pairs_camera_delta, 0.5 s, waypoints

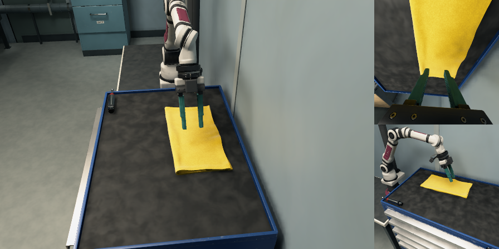R 16 -1 891, 8 97 23, 99 -10 11, 38. Camera 1585, 0 -80 -61

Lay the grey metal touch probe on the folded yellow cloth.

position x=-151 y=-70 z=+96 rotation rx=+13.0 ry=-1.5 rz=+2.0 grip=+2
